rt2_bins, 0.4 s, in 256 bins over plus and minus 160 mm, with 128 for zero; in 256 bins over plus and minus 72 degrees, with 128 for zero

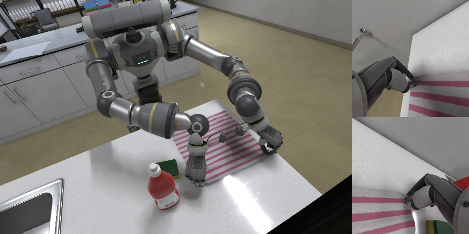R 770 -5 927, 1 -1 -100, 83 -56 2, 0, tips 13 33 103, 14 45 104, 5 37 53, -8 34 48, -18 34 43. L 779 263 927, 1 1 -100, -85 -53 -2, 0, tips 14 -33 103, 14 -45 104, 5 -36 55, -8 -33 49, -17 -33 45. Camera 1022 -116 1502, -70 19 -68, 39 91 -15

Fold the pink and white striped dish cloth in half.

0 115 128 147 128 128 128 255 128 128 128 128 128 128 128 128 128 127 129 127 128 129 128 115 128 146 128 128 128 253 128 128 128 128 128 128 128 127 127 127 127 128 128 127 127
